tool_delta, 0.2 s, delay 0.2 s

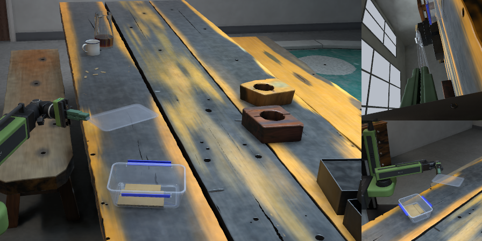R -345 868 1838, 88 -9 -47, 8 100 -5, 2. Camera 969, 2 43 90, 100 -4 0

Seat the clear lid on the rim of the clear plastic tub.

R546510608500526498498
